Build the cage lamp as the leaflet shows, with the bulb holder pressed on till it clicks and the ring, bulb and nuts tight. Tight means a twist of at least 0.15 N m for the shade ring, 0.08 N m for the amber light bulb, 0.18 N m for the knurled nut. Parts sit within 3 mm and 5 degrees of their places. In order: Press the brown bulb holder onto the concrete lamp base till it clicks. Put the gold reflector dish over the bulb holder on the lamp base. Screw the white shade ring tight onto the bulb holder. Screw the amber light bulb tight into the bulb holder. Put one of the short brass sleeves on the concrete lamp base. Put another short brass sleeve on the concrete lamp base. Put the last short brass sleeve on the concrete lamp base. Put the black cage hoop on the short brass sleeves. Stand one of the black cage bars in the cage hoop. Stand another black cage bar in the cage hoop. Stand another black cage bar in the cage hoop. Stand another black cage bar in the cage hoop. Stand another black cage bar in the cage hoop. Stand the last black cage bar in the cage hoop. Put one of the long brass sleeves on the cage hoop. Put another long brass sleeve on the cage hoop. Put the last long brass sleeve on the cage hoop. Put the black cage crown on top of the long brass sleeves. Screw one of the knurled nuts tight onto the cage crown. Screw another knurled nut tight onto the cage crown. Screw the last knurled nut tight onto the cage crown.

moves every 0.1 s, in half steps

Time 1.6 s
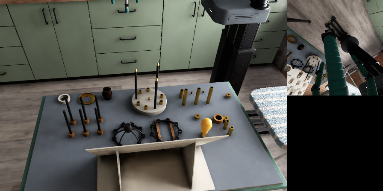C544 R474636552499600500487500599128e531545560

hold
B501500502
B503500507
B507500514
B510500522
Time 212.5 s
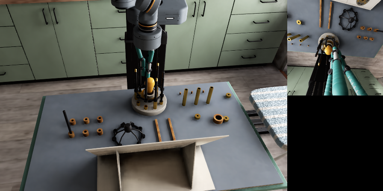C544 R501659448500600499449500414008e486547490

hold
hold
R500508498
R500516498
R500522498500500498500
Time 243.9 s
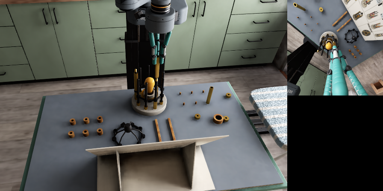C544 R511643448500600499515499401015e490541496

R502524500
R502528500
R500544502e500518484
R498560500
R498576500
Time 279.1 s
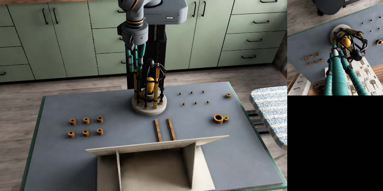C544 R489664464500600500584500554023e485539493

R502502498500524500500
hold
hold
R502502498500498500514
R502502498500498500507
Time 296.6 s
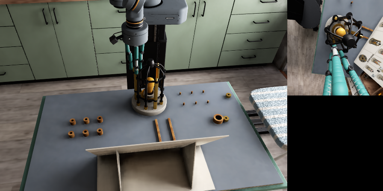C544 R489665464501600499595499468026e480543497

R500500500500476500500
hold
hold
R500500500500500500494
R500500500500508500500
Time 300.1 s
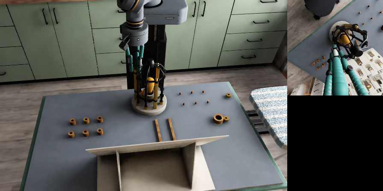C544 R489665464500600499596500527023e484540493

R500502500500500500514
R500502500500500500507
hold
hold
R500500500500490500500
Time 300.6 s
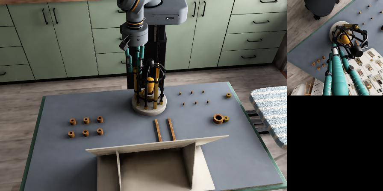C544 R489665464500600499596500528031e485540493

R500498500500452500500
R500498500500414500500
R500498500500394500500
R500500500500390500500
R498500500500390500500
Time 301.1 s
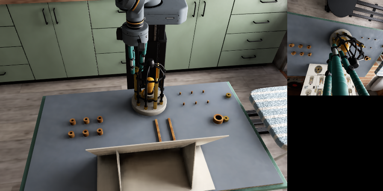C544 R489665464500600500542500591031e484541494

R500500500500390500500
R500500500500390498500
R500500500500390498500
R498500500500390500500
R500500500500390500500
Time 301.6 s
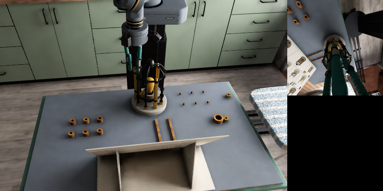C544 R489665464500600499443501582031e482541495

R502500500500392500500
R500500500500390500500
R500500500500390500500
R500500498500390500500
R500500498500390500500
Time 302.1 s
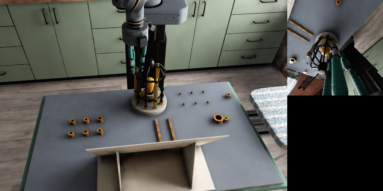C544 R489665463500600499400500493031e482542496

R500500500500398500488
R500500502500436500500
hold
R500500500
hold
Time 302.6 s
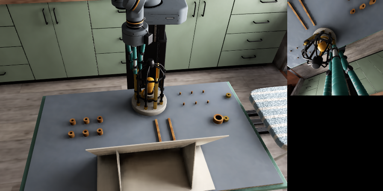C544 R489665463500600499410500456024e481542496

R500500500500500500494
R500500500500506500500
R500502500500542500500e497504503
R500502500500580500500
R500502500500596500500
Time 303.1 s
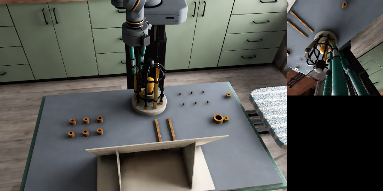C544 R489665464500600499400500494023e481542496

R500502500500600498500
R500502500500600498500
R500502500500598500500
R502502500500598500500
R502502500500600498500
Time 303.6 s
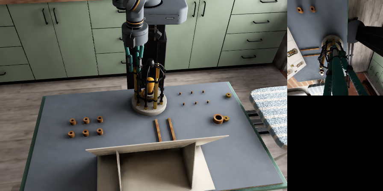C544 R489665464500600499429500571023e482542495

R502502500500600498500
R502502500500600498500
R502502500500598500500
R502502500500594500500
R502502500500572500500
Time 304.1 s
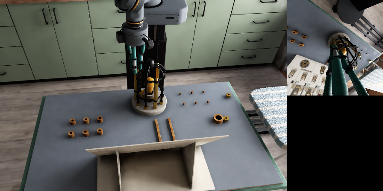C544 R489665464500600499520501598023e483541494

R502502500500548500500
R502502500500538498500
R502502500500536498500
R502502498500534500500
R502502498500534500500
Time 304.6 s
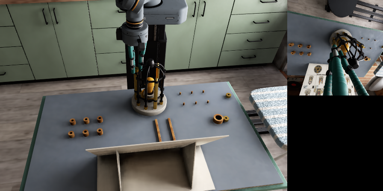C544 R489665464500600499553501585023e484540494

R502502498500536500500
R502502498500536500500
R502502498500536500500
R502502498500536500500e496502501
R502502498500536500500
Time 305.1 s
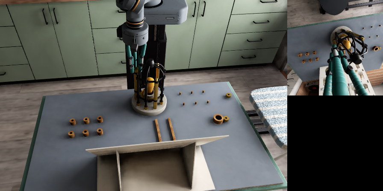C544 R489665464500600500577500564024e484540494

R500502498500536498500
R500502498500538498500
R500502498500538500500
R500502498500538500500
R500502500500536500500
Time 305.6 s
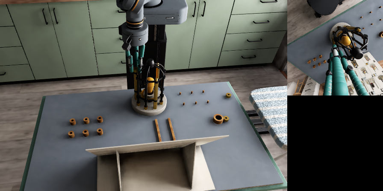C544 R489665463500600499593500536024e484540493

R500502500500524500500
hold
hold
R500500502500502500515
R500500500500502500507
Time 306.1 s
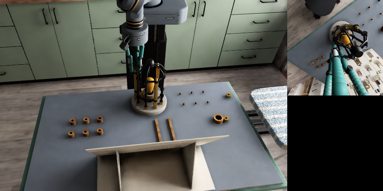C544 R489665463500600499596500529025e484540493

hold
R500500500
hold
hold
R500488500
R500472500
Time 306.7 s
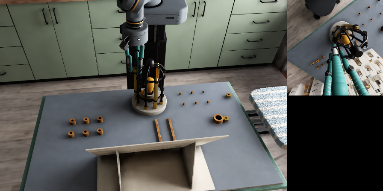C544 R489664463500600499596500529031e484540494

R500446500
R502424500500498500500
R510410498502490500500
R523408493502480500512
R548434485502462502500
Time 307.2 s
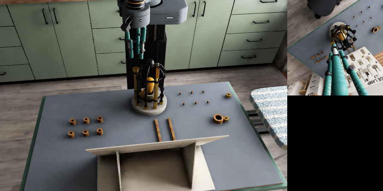C544 R491646463501600499594500534031e483534510

R567466480502446502500
R579500476500438502500
R582520475500434500500
R581532477502434500500
R581534477500434498500
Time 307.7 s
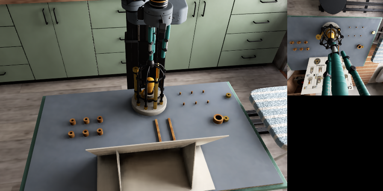C544 R512643457500600500559500581043e493536502

R581536477500434498500
R581536477500434498500
R581536477498434498500
R581536477498434498500
R579536478500434498500
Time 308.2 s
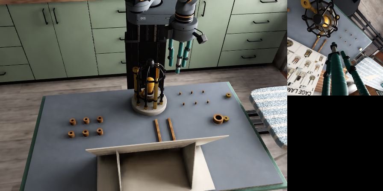C544 R534653452500600500500500600043e509542490

R579536476500434498500
R581536475498436498500
R581534477498436498500
R581534477500434498500
R579536476500434498500e555550471
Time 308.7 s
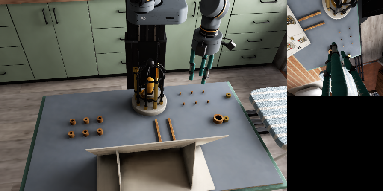C544 R556663446500600500442500581043e527552480

R579536476500434498500
R579536476498436498500
R581536475498436498500
R581542477500434498500
R577554476500436498500
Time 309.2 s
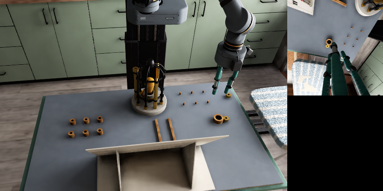C544 R576672441499600500407499538043e544567474

R571566478498442498500
R557580481498454498500
R540592487497466497500
R522594491497480497500
R509584494
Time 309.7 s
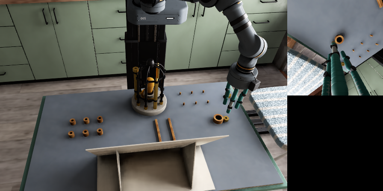C544 R591694437500600500400500494043e557588469

R502562498
R500538498500500498500
R500516498
hold
hold
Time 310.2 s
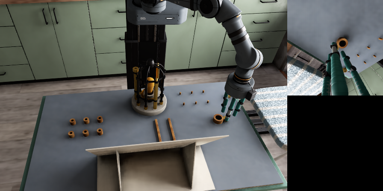C544 R592705436500600500400500492043e559595468

hold
hold
R500508502500502500500
R498516502
R500526502
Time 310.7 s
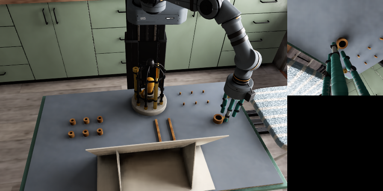C544 R592707436500600500400500493043e559596468

R500530500
R500528500
R500518500
R500510500
hold
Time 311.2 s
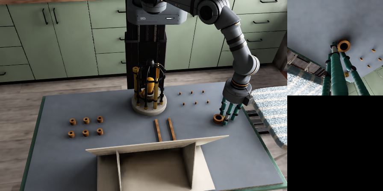C544 R592713436500600500400500493043e560601467

hold
R500498500498500500476
hold
R500500500
hold
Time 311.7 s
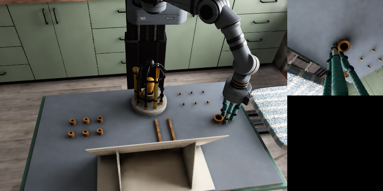C544 R592713436500600499400500493026e560600468

hold
hold
hold
R500500500500500500494
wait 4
R500486500
R500470500
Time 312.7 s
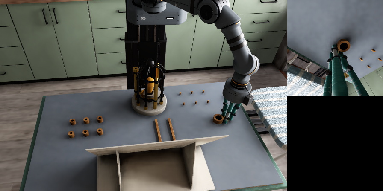C544 R592712436500600499400500493023e559599468

R500450500
R500436500
R500442500
R498462500
R500484500
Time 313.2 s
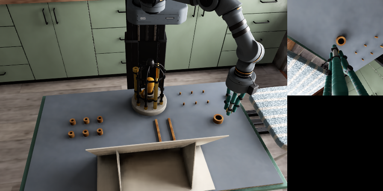C544 R592699436501600499400501493023e558589469

hold
hold
R500500500
R498498500
R491492504500490500500
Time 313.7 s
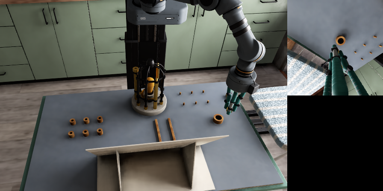C544 R592698436500600499400500493023e557588469

R480486511500476500500
R463474519502458500500
R451464526502444500500
R443460530502436500500
R444460531502434502500
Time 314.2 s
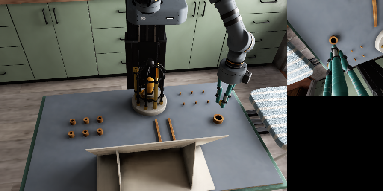C544 R582691441501600499412501453023e549577472

R443460530502434502500
R443460530502434502500
R443458530500432502500
R442458532500432502500
R442460532503434503500e449460526
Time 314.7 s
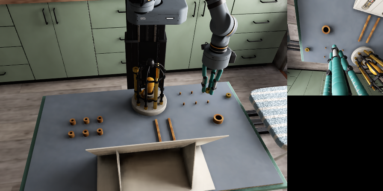C544 R568680448501600498452499413023e536562478

R443460530503434503500
R443460528502434502500
R443460530502434502500
R443460530502434502500
R443460530500432502500
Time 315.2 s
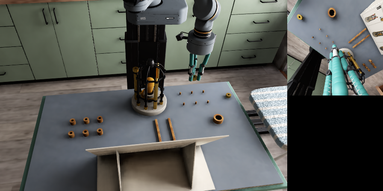C544 R550668457501600499518499402023e521551486

R443460530500432502500
R443460530502434502500
R443460530502434502500
R443460530500434502500
R443458530500434502500
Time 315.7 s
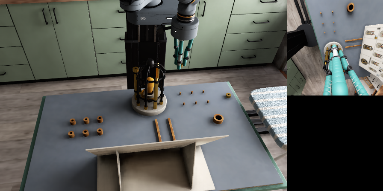C544 R535657465501600499573498432023e506542497

R443460530502434502500
R443460530502432502500
R445464527500434502500
R445478527500436502500
R449498528502440502500
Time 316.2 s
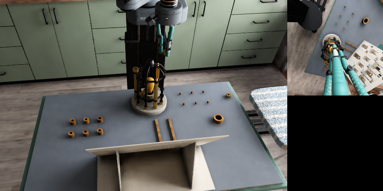C544 R521648472501600499598499482023e491536509

R465532518502456502500
R479558509500474502500
R492556502
R500536500
R498516502
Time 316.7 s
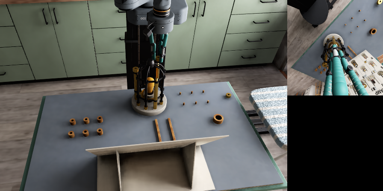C544 R514659475500600500599500510023e493538504

R498504502500500498500
hold
hold
hold
R502504498
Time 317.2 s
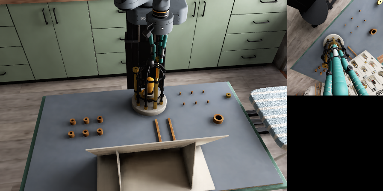C544 R514660475500600500599500510023e492539504

R500510498
R500516498
R500518500
R500516502
R500512500
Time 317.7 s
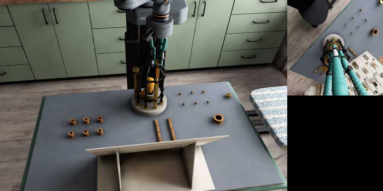C544 R514663475500600500599500510023e494540501

R500506500
hold
hold
R502502500500548500500
R502502500500596500500
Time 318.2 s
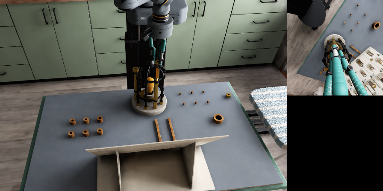C544 R514664475500600500599500486023e495540501

R502502500500614500500
R502502500500616500500e497504503
R502502500500616500500
R502502500500616500500
R502502498500616500500
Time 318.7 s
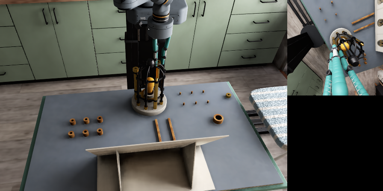C544 R514664475500600500534500406023e495541501

R502502498500616500500
R502502498500614500500e495506503
R502502498498614500500
R500502498498616500500
R500502498500616500500
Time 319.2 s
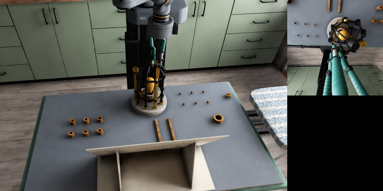C544 R514664475500600500433500426023e494541502

R500502498500614500500
R500502498498614500500
R500502498498616500500
R500502498500616500500
R500502498498614500500
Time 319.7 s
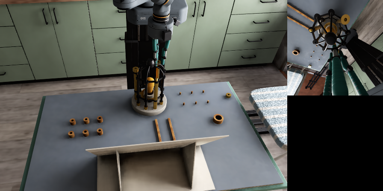C544 R514664475500600500401500514023e494541501

R500502498498614500500
R500502498500614500500
R500502498500616500500
R500502500498616500500e497504505
R500502500498614500500
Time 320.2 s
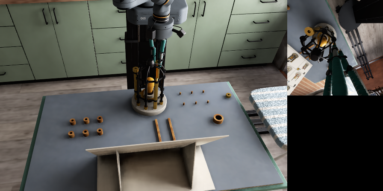C544 R514664475500600500476500597023e494541501

R500502500498614500500
R500502500500616500500
R500502500500616500500
R500502500500606500500
R500502500500566500500
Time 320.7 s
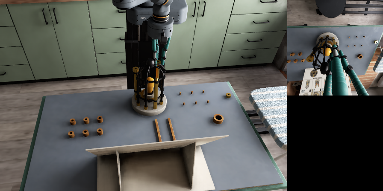C544 R514664475500600500570500572023e494541501

R500502500500524500500
hold
hold
R500502500500500500515
R500502500500500500507
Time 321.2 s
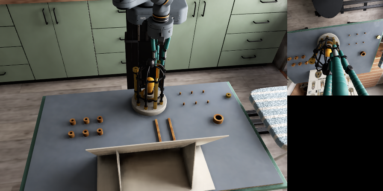C544 R514664475500600500573500568024e494541501

hold
hold
R500500500500474500500
R500498500500432500500
R500498500500402500500
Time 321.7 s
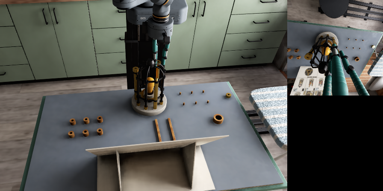C544 R514664475500600500547500588031e494541501

R500498500500392500500
R500500500500390500500
R500500500500392500500
R500500500500392500500
R500500500500392500500
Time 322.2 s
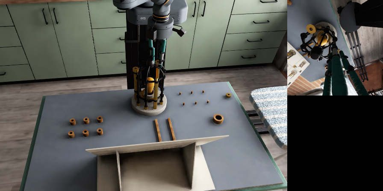C544 R514664475500600499449501586031e494541501

R500500500500392500500
R500500500500392500500
R500500500500390500500
R500500500500390500500
R500500500502392502500
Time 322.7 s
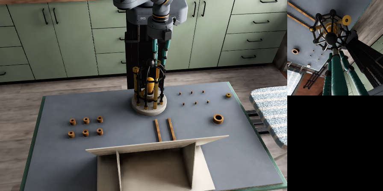C544 R514664475500600499400500500031e494541501

R500500500502392502500
R502500498500392500500
R500500500500392500500
R500500500500392500500e495502505
R500500500500392500500
